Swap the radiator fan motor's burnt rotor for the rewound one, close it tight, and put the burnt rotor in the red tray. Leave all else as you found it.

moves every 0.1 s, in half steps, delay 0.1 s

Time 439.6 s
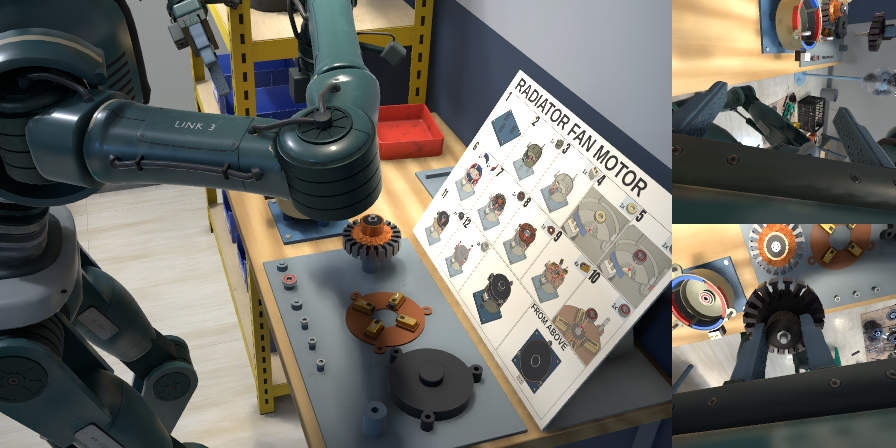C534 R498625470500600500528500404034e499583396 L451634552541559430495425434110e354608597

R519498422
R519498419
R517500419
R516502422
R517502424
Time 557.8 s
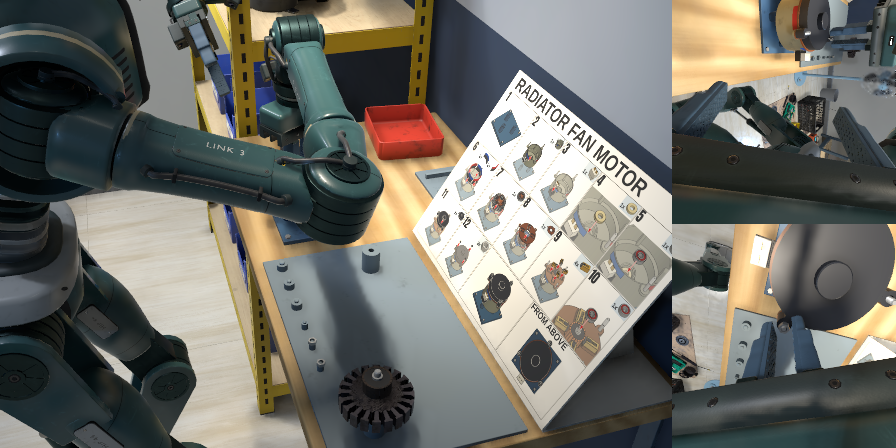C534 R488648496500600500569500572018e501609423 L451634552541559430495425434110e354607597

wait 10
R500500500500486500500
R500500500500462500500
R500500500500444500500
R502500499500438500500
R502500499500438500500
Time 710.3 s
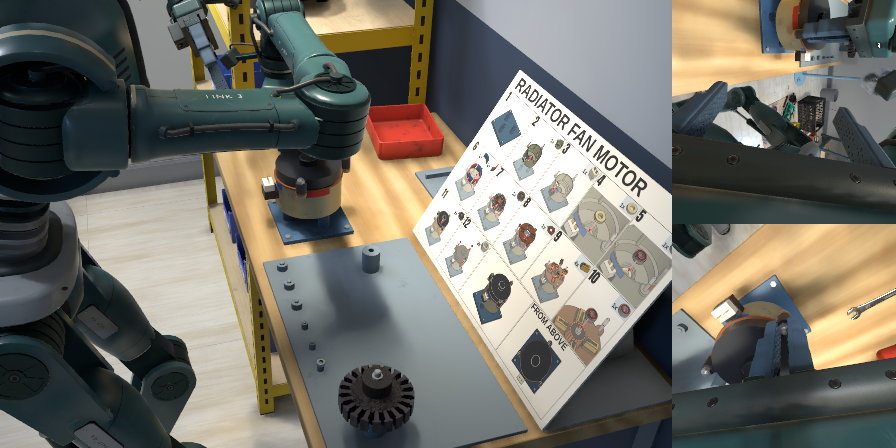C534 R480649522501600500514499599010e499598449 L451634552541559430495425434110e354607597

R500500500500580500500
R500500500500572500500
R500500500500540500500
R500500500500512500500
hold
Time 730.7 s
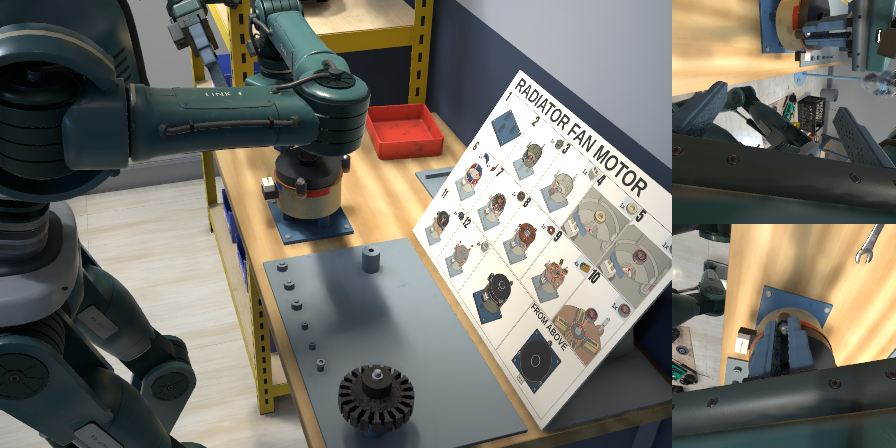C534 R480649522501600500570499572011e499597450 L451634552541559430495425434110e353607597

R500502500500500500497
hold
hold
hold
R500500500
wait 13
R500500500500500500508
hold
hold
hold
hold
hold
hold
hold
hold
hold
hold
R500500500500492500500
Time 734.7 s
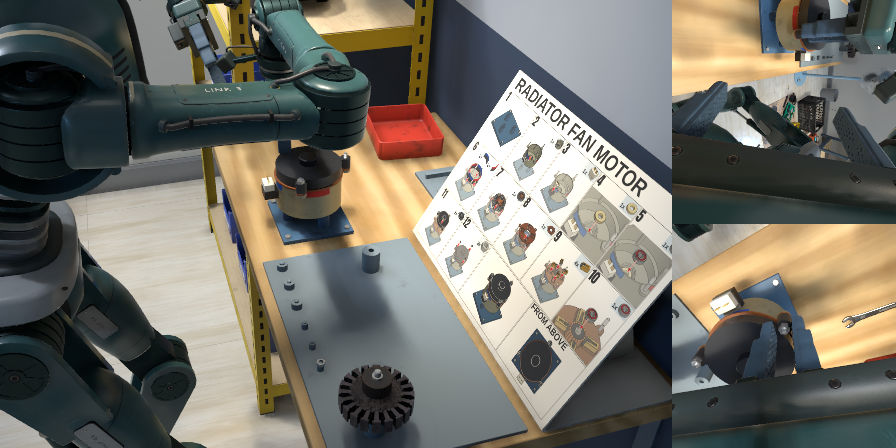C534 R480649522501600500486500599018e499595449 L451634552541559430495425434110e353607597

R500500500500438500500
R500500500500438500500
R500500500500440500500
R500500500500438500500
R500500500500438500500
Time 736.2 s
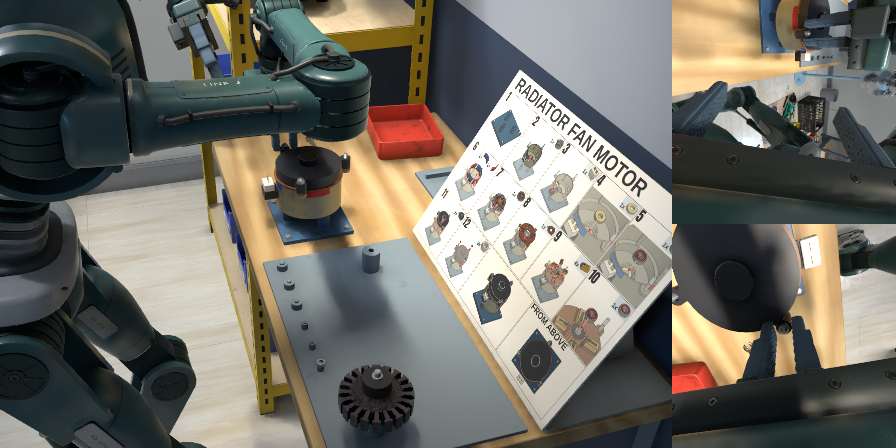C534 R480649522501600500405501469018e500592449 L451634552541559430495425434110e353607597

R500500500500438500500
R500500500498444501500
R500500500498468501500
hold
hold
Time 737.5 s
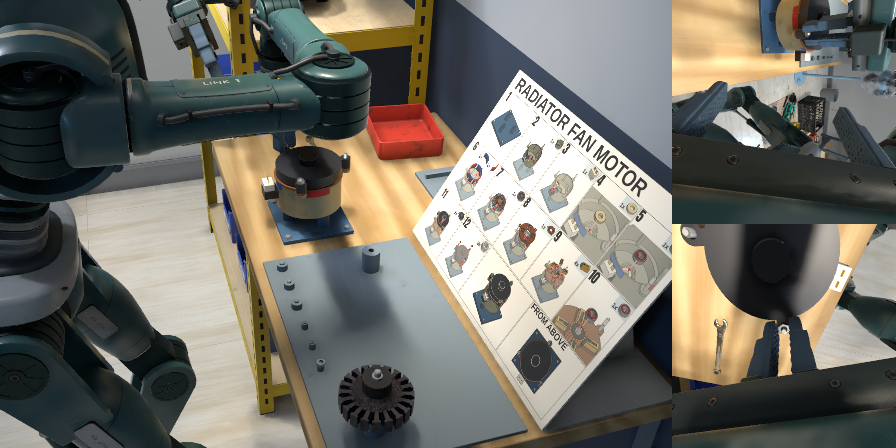C534 R480649522501600500431501428010e500592449 L451634552541559430495425434110e353607597

R500500500500500500497
hold
hold
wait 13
R500500500500504500500
R500500500500516500500
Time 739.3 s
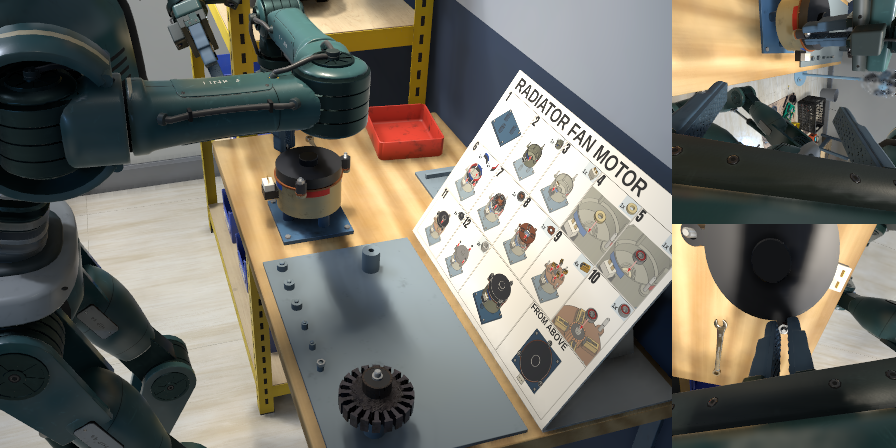C534 R480649522501600500430501428010e500592450 L451634552541559430495425434110e353607597

R500500500500526500500
R500500500500530500500
R500500500500532500500
R500500500500532500500
R500500500500530500500
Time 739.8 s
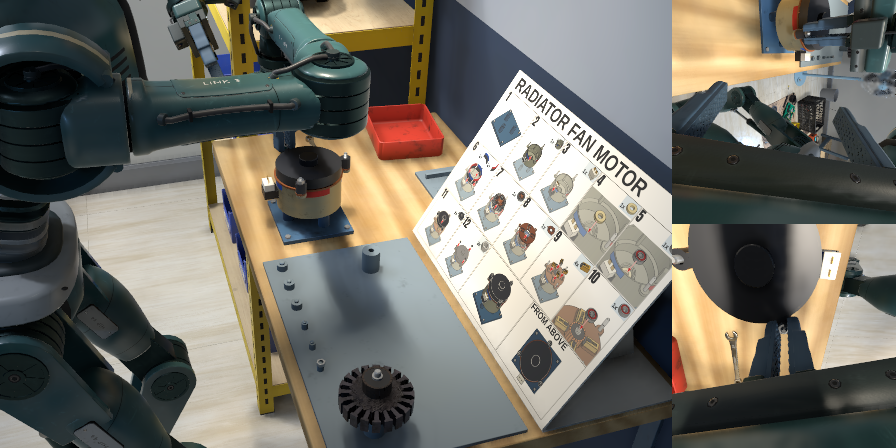C534 R480649522501600500415500448010e500592450 L451634552541559430495425434110e353607597

R500500500500530500500
R500500500500532500500
R500500500500532500500
R500500500500530500500
R500500500500530500500
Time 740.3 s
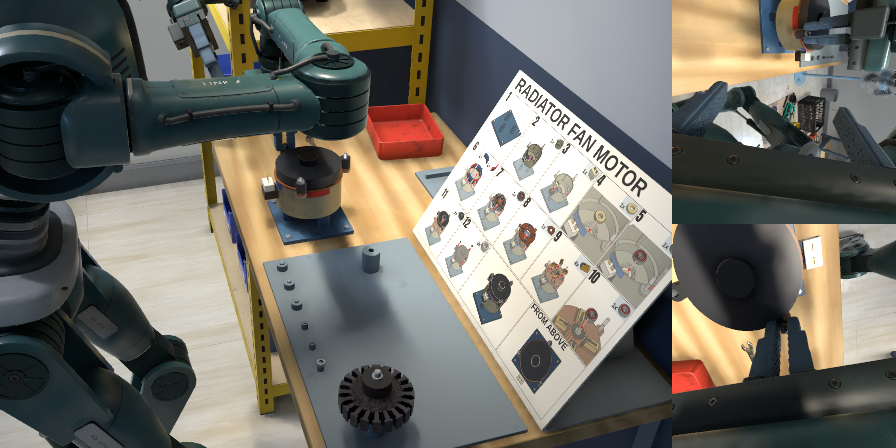C534 R480649522501600500403500474010e500592450 L451634552541559430495425434110e353607597

R500500500500530500500
R500500500502532499500
R500500500502532499500
R500500500500530500500
R500500500500530500500
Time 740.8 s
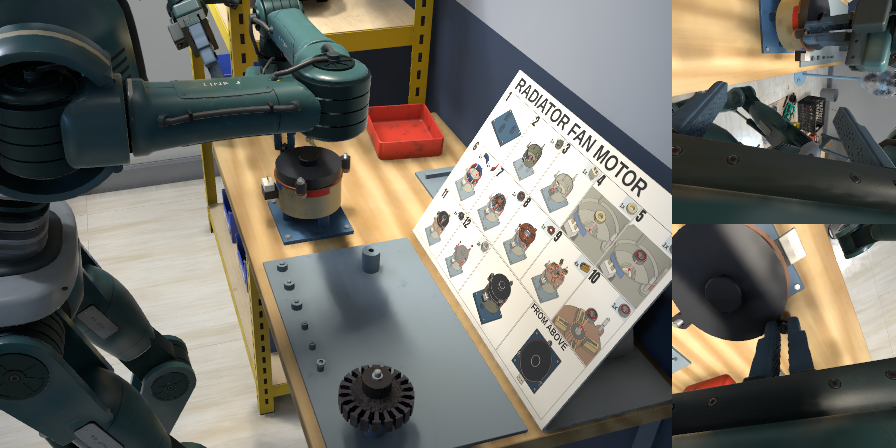C534 R480649522501600500400501503010e500592450 L451634552541559430495425434110e354607597

R500500500500530500500
R500500500500528500500
R500500500500516500500
hold
hold
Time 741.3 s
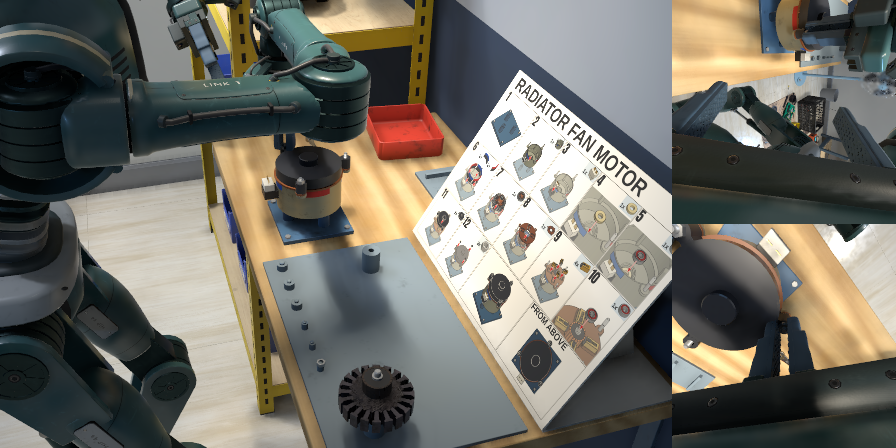C534 R480649522501600500403501524010e500593450 L451634552541559430495425434110e353607597

R500500500500510500500
R500500500500538500500
R500500500500562500500
R500500500502572499500
R502500499502574499500
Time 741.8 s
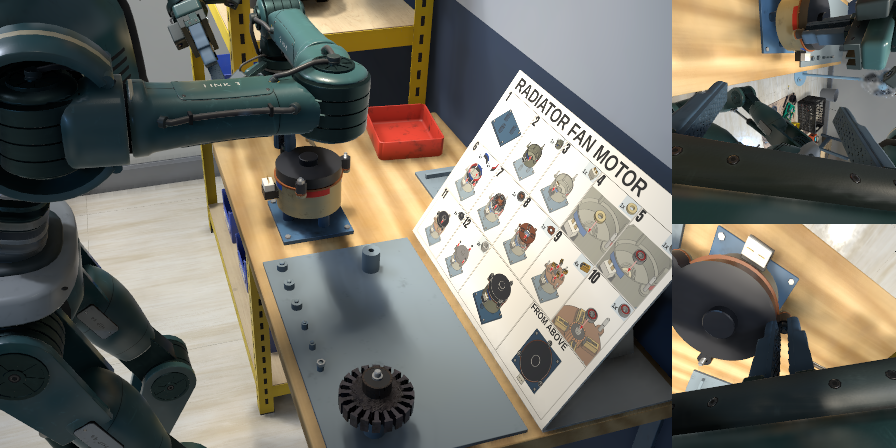C534 R480649522501600500415501553010e500593450 L451634552541559430495425434110e353607597

R502500499500576500500
R502500499500576500500
R500500500500574500500
R500500500502574499500
R500500500502576499500
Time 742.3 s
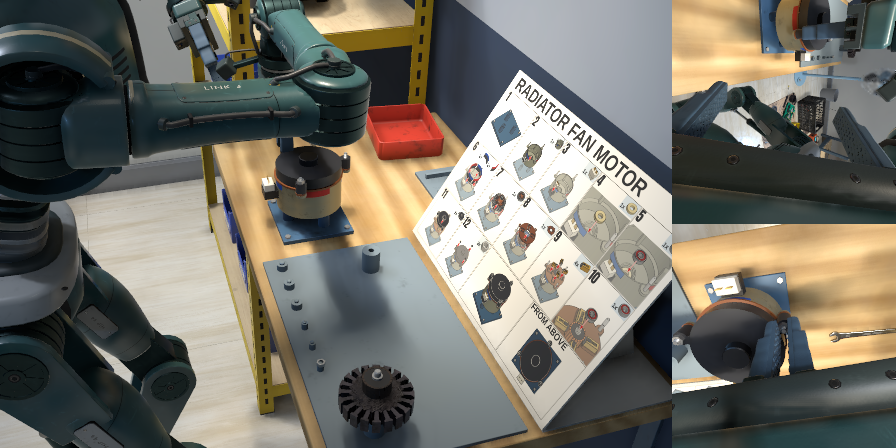C534 R480649522501600500470500595010e500594450 L451634552541559430495425434110e353607597

R499500498500576500500
R499500498500574500500
R502500499500574500505
R502500499501576502500
R502500499500576500500
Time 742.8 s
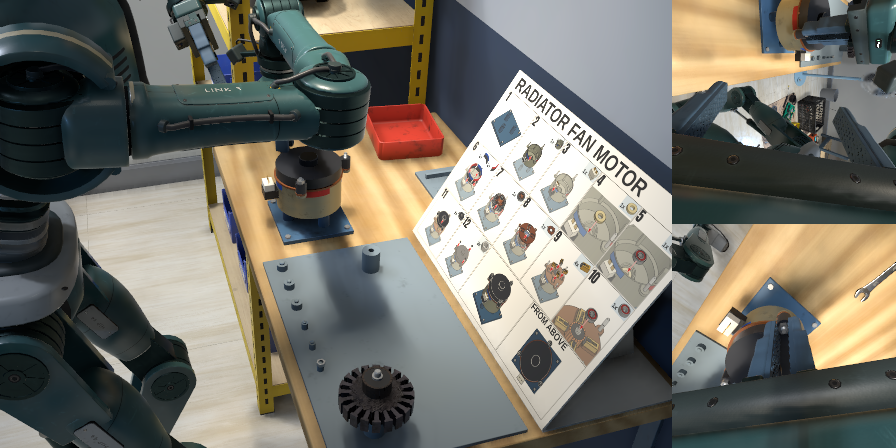C534 R481649522501600500538500593011e499595449 L451634552541559430495425434110e353607597

R500500500500566500500
R498500501500538500500
hold
R500500500
R500500500500500500500
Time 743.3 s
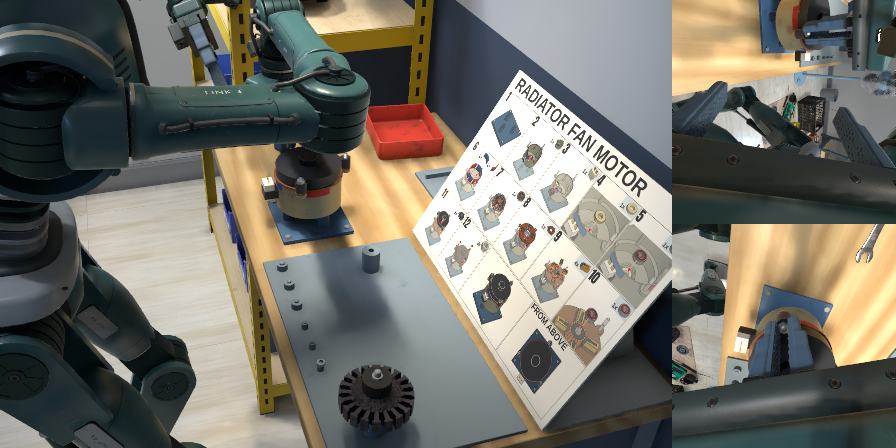C534 R481649522501600500570500572010e499596449 L451634552541559430495425434110e354607597

hold
R500500500500500500514
R500500500500500500507
hold
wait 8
R500500500500492500500
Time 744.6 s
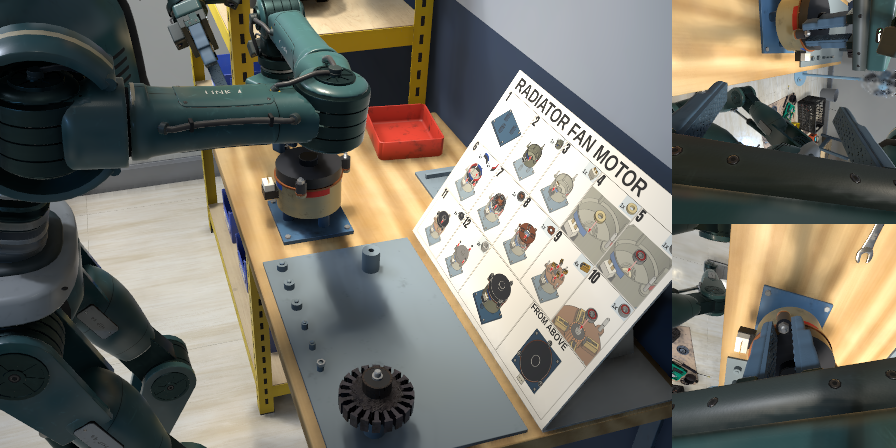C534 R481649522501600500570500572017e499596449 L451634552541559430495425434110e353607597

R500500500500468500500
R500500500500448500500
R500500500500440500500
R500500500500438500500
R500500500500438500500
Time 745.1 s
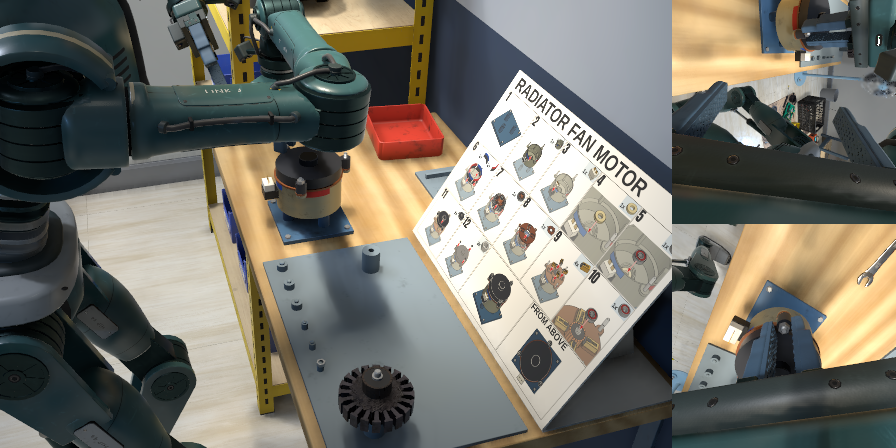C534 R480649522501600500543500590017e499595449 L451634552541559430495425434110e353607597

R500500500500438500500
R500500500500436500500
R498500501498438501500
R498500501497438500500
R500500500499438498500
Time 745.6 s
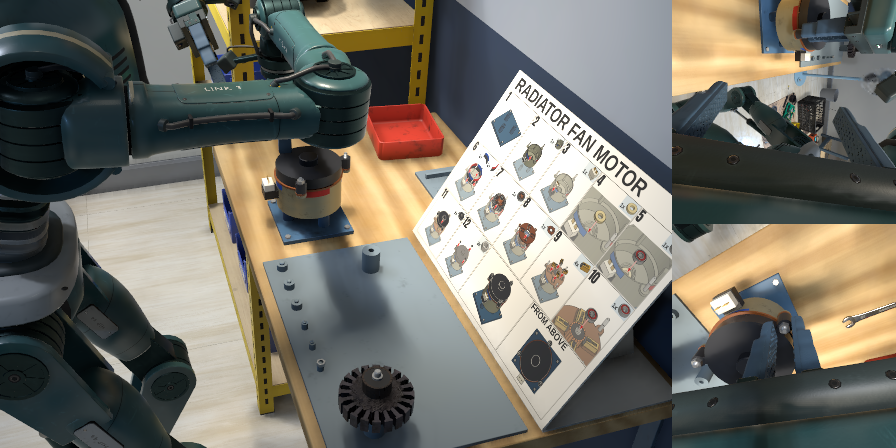C534 R480649522501600500486500599017e500594449 L451634552541559430495425434110e353607597

R500500500500438500500
R500500500500438500500
R500500500500438500500
R500500500500438500500
R502500499500438500500
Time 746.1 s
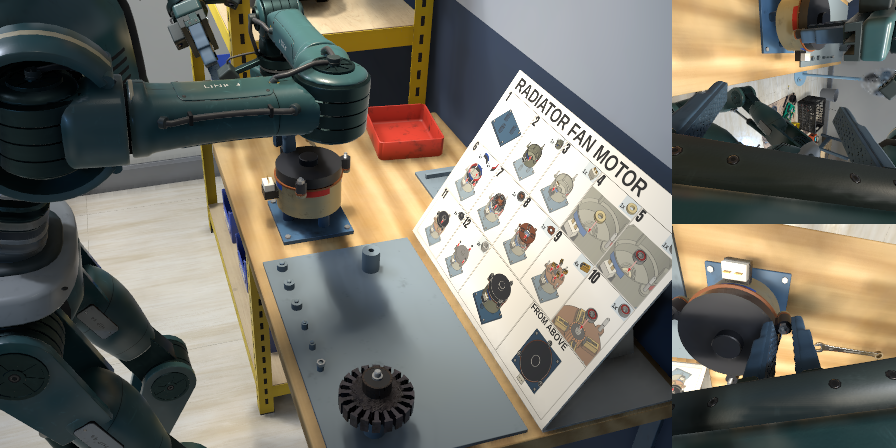C534 R480649522501600500434501575017e500593450 L451634552541559430495425434110e353607597

R502500499500438500500
R500500500500438500500
R500500500498438501500
R500500500498438501500
R500500500500438500500
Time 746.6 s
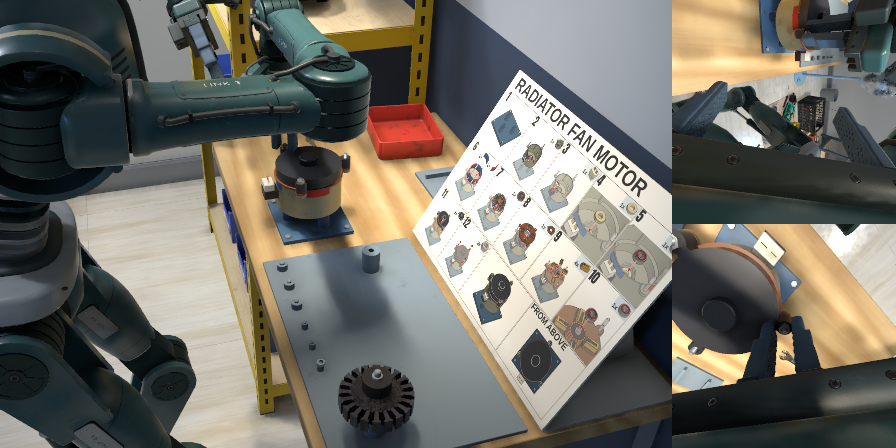C534 R480649522501600500404501526017e500592449 L451634552541559430495425434110e353607597

R500500500500438500500
R500500500500438500500
R500500503500438500500
R500500500500438500500
R500500500500438500500
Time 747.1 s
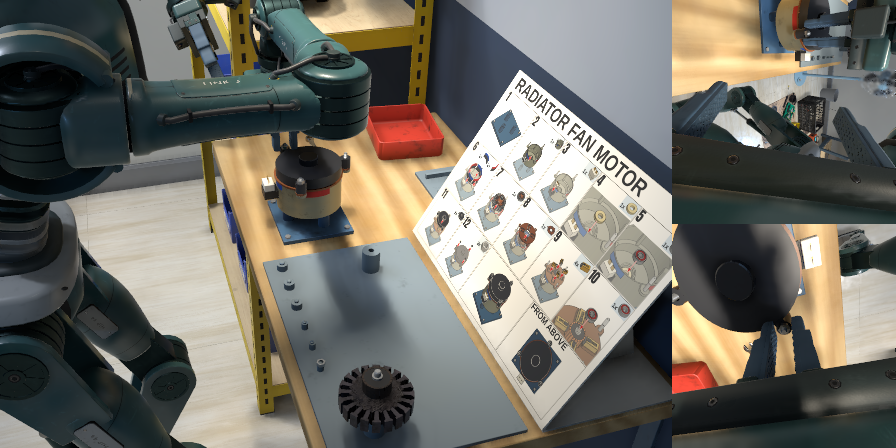C534 R480649522501600500405501469017e500592449 L451634552541559430495425434110e353607597

R500500500500438500500
R500500500497446500500
R500500500499468498500
R502500499500490500500
hold
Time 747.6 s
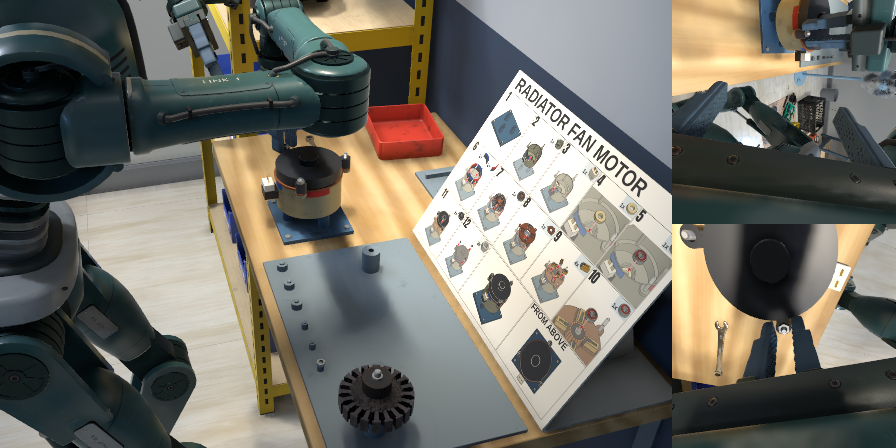C534 R480649522501600500430501428017e500591450 L451634552541559430495425434110e353607597

hold
hold
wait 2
R500500500500500500495
hold
hold
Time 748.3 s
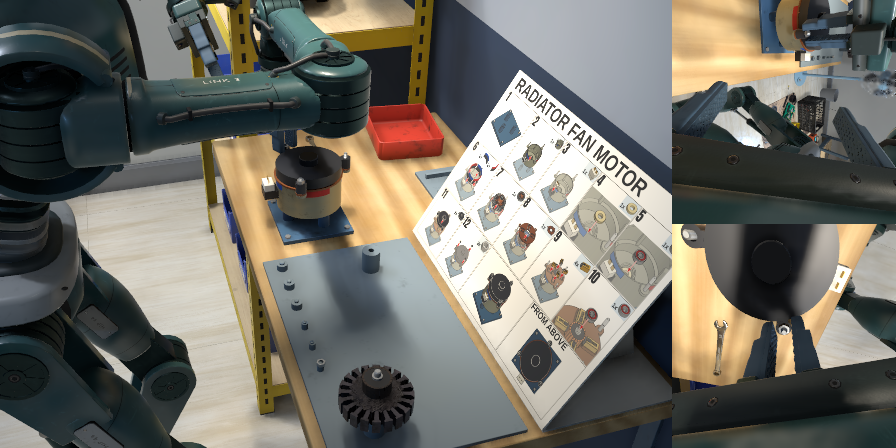C534 R480649522501600500430500428013e500591449 L451634552541559430495425434110e353607597

R500500500500500500497
hold
R500500500500500500497
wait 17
R500500500500510500500
R500500500500540500500
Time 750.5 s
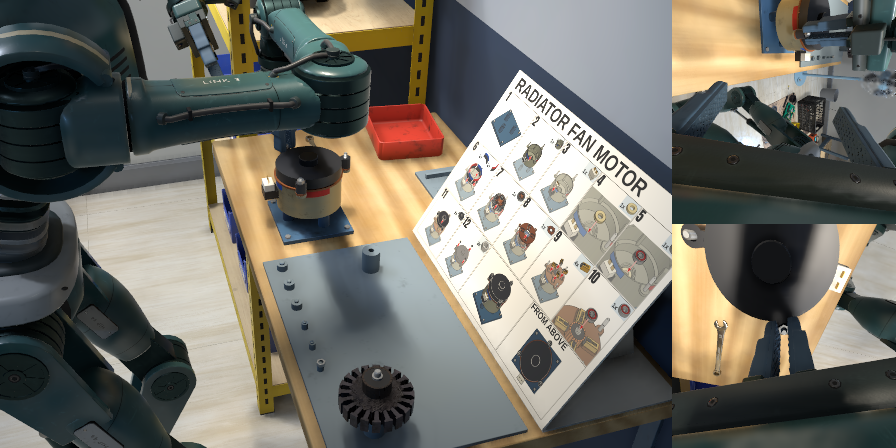C534 R480649522501600500430500429010e500591449 L451634552541559430495425434110e353607597

R500500500500566500500
R500500500500578500497
R500500500502580499505
R500500500502580499500
R500500500500582500500
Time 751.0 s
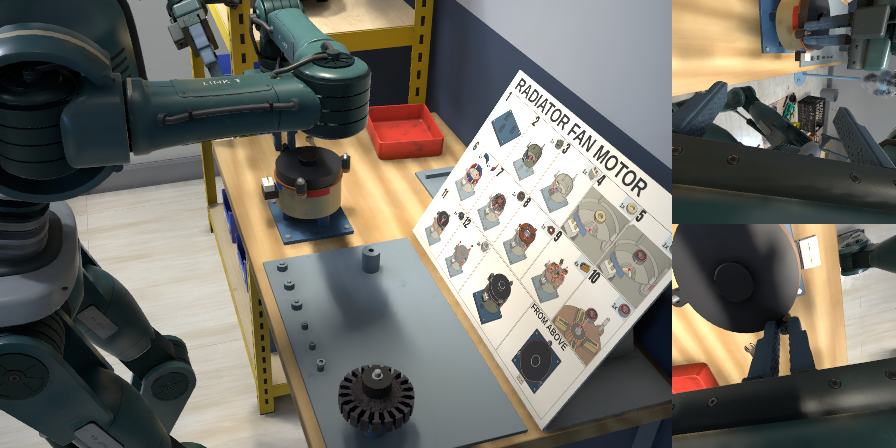C534 R480649522501600500401501483011e500592449 L451634552541559430495425434110e353607597

R500500500500582500500
R500500500502580499500
R500500500502580499500
R500500500501580502500
R500500500500580500500
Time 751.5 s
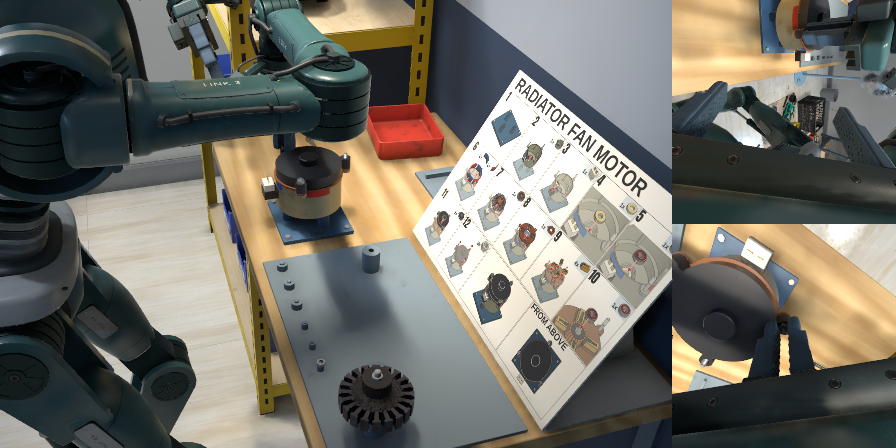C534 R480649522501600500417501555011e500592449 L451634552541559430495425434110e353607597

R500500500500480500500
hold
hold
hold
hold
R500500500500500500515
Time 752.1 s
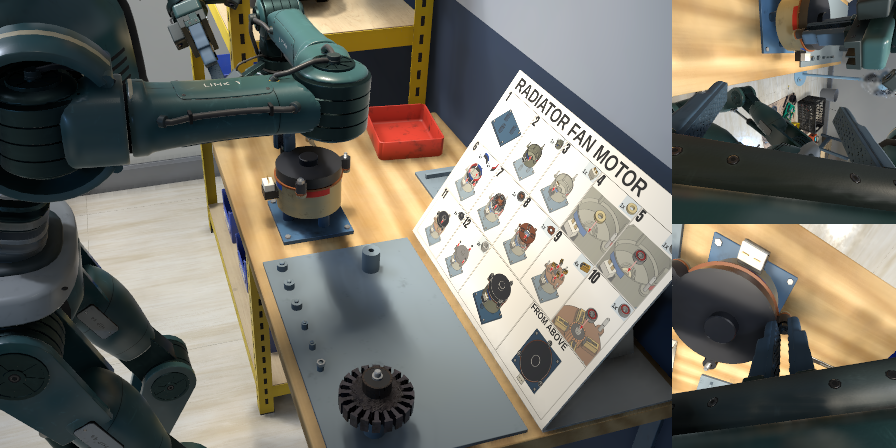C534 R480649522501600500416501554010e500593449 L451634552541559430495425434110e353607597

R500500500500500500507
hold
hold
hold
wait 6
R500500500500492500500
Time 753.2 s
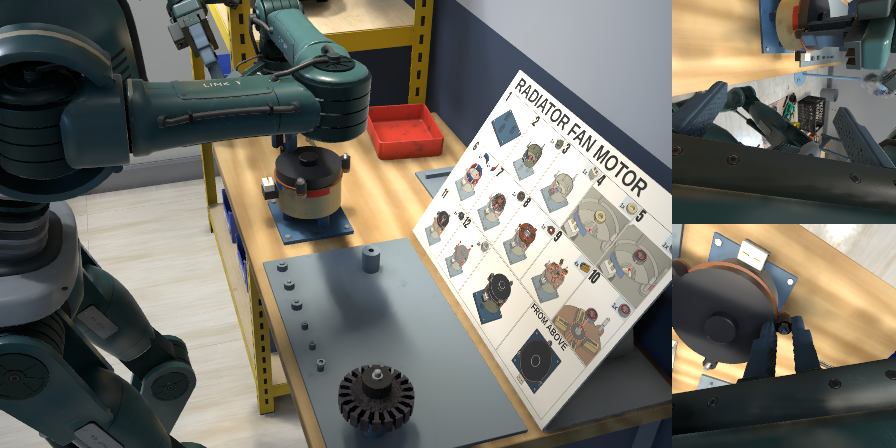C534 R480649522501600500416501554017e500593449 L451634552541559430495425434110e353607597

R500500500500470500500
R500500500500448500500
R500500500500440500500
R500500500500438500500
R500500500498438501500
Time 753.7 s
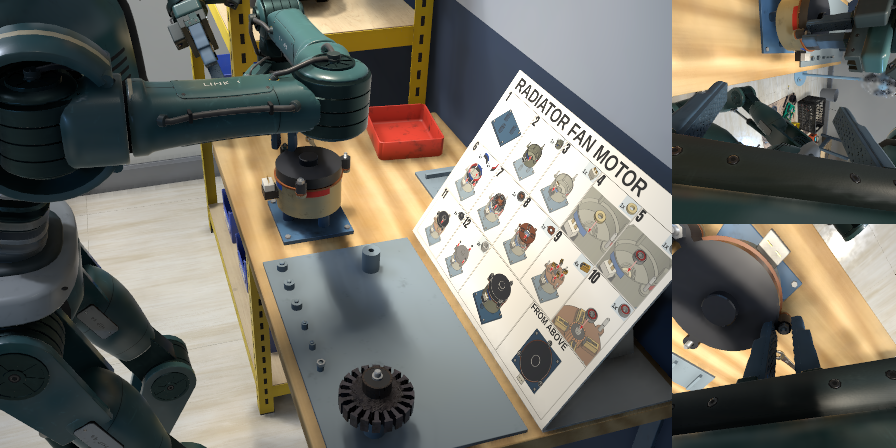C534 R480649522501600500402501519017e500592449 L451634552541559430495425434110e353607597

R500500500498444501500
R500500500500468500500
hold
hold
hold
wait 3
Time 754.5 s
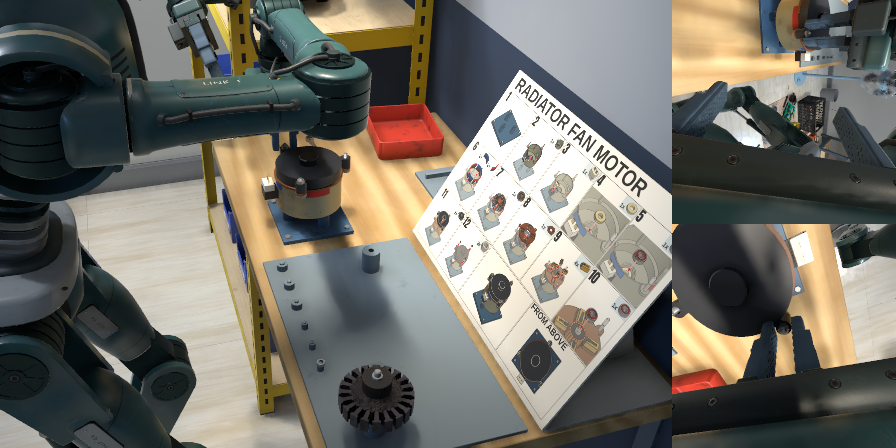C534 R480649522500600500401500487017e500592449 L451634552541559430495425434110e353607597

R500500500500500500483
hold
hold
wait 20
R500500500500502500500
R500500500500510500500
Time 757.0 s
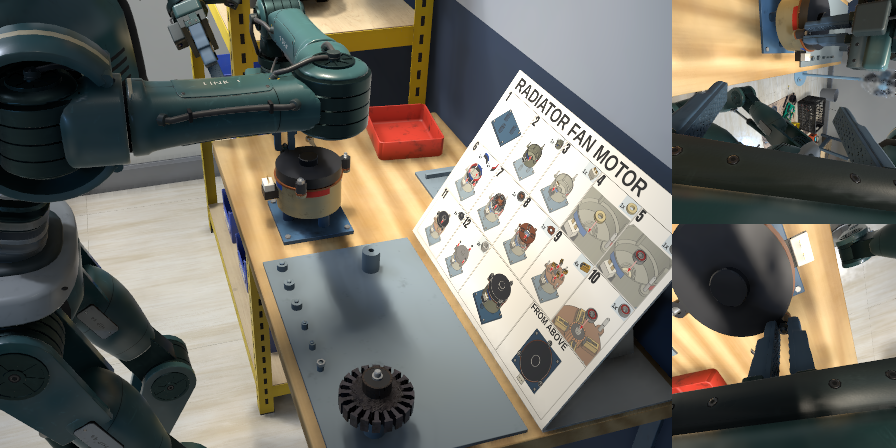C534 R480649522500600500401500487011e500592449 L451634552541559430495425434110e353607597

R500500500500520500500
R500500500500522500500
R500500500500522500500
R500500500500522500500
R500500500500522500500
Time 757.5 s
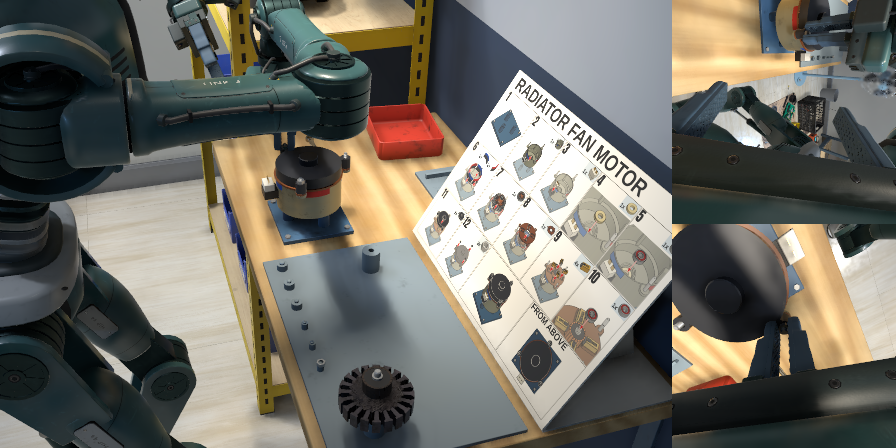C534 R480649522500600500400500504011e500592449 L451634552541559430495425434110e353607597

R500500500500522500500
R500500500500522500500
R500500500500494500500
hold
hold
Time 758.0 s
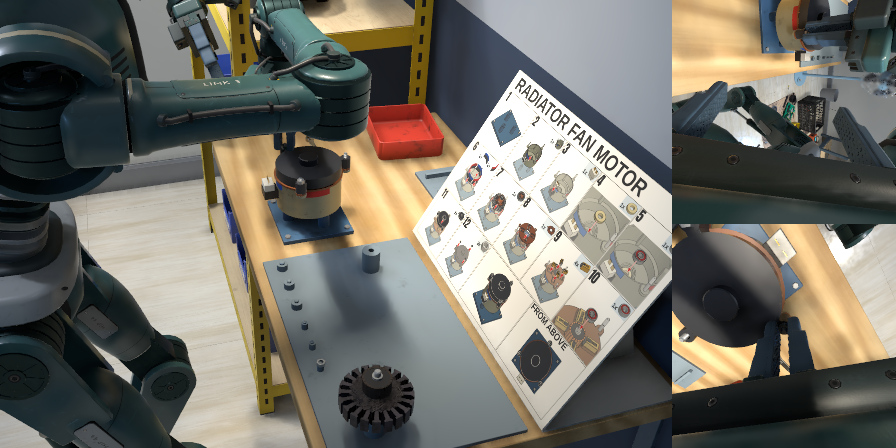C534 R480649522500600500401500513010e500592449 L451634552541559430495425434110e353607597

hold
hold
R500500500500500500514
R500500500500500500507
hold
hold
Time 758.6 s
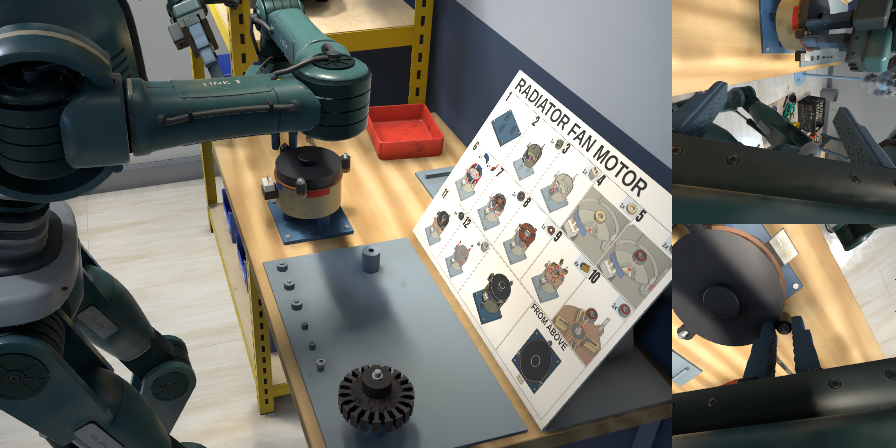C534 R480649522500600500401500512017e500592449 L451634552541559430495425434110e353607597

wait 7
R500500500500508500500
R501500502500518500500
R501500502500522500500
R500500500500522500500
R498500501500522500500
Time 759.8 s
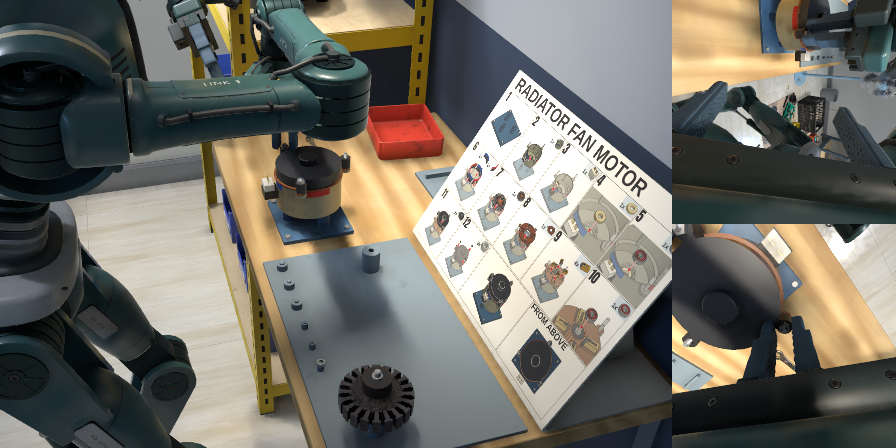C534 R480649522500600500403500524017e500592449 L451634552541559430495425434110e353607597

R498500501500520500500
R500500500500512500500
hold
hold
hold
R500500500500500500483
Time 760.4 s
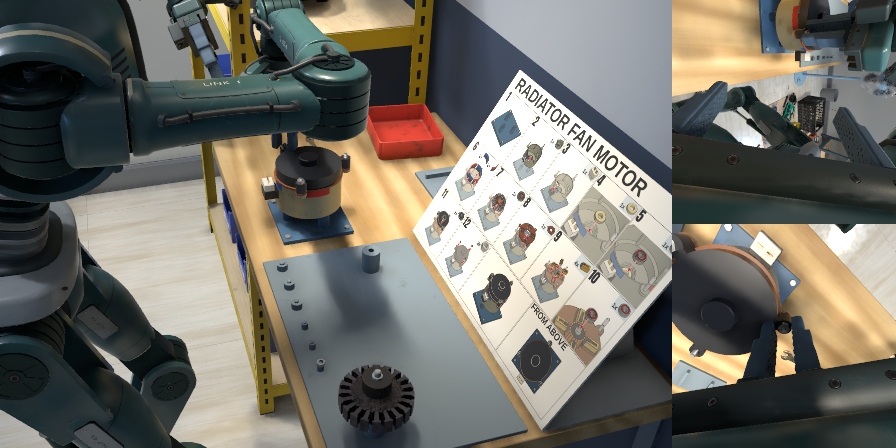C534 R480649522500600500406500535017e500592450 L451634552541559430495425434110e353607597

hold
hold
hold
hold
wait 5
R500500500500506500500
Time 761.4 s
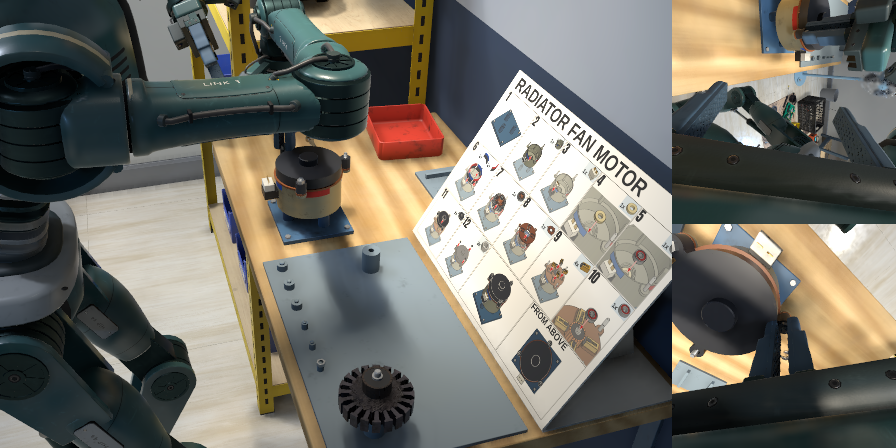C534 R480649522500600500407500535010e500592450 L451634552541559430495425434110e353607597

R500500500500512500500
R500500500500514500500
R500500500500514500500
R500500500500516500500
R500500500500516500500
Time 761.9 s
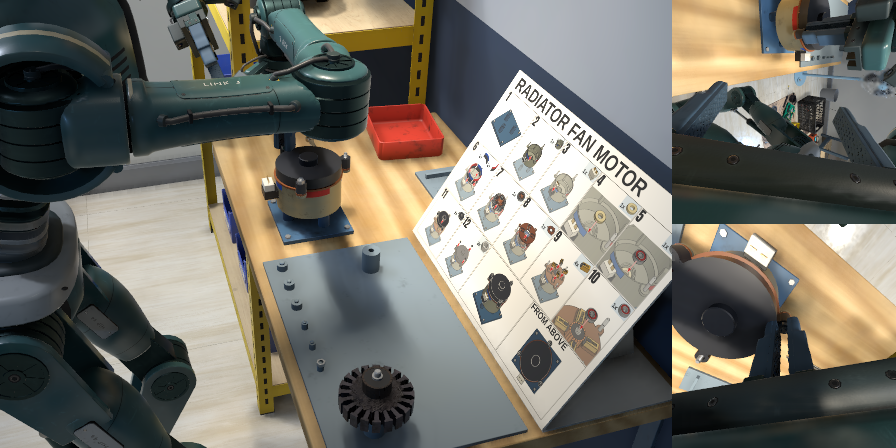C534 R480649522500600500411500545009e500592450 L451634552541559430495425434110e353607597

R500500500500514500500
R500500500500514500500
hold
R500500500500504500500
hold
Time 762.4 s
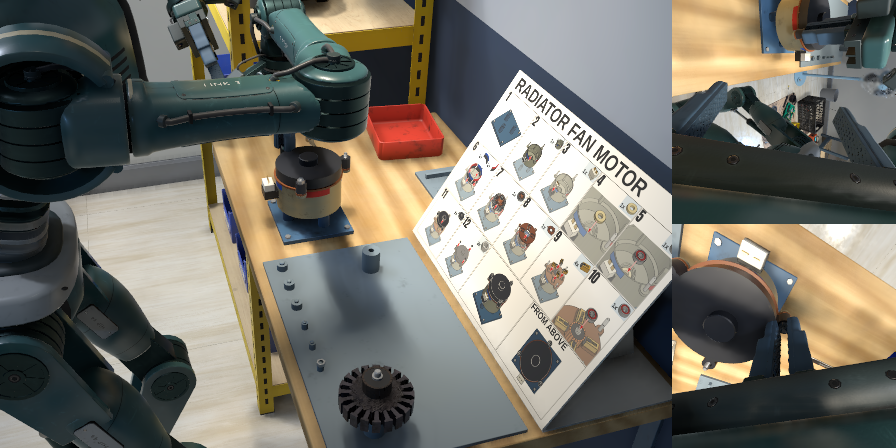C534 R480649522500600500416500554009e500593450 L451634552541559430495425434110e353607597

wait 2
R500500500500506500500
R500500500500510500500
R500500500500514500500
R500500500500514500500
R499500498500514500500
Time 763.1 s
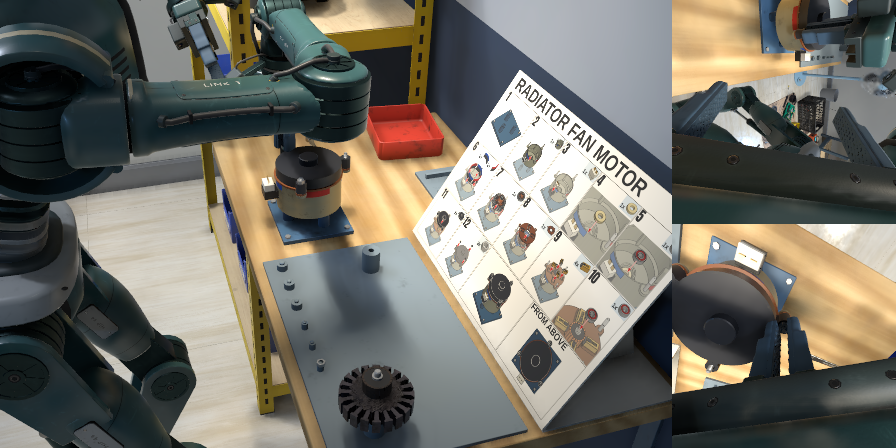C534 R480649522500600500419500559010e500593449 L451634552541559430495425434110e353607597

R499500498500512500500
R499500498500508500500
hold
hold
hold
